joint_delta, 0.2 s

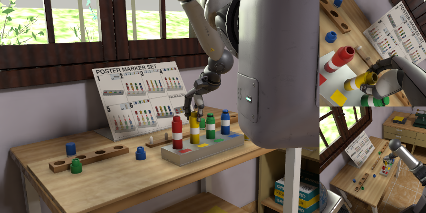R joints 148 42 -84 120 120 -47 -135, 123 -560 127, 0 -2 -100, 58 -82 1, 24, tips 14 20 104, 20 57 105, 6 56 105, -8 36 47. Torso joints 832. Base. Camera 231 371 365, 0 -98 -21, -100 1 -4

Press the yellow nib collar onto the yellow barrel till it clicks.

R501493497503496499504485t503528490i497484495m499488495r500500500
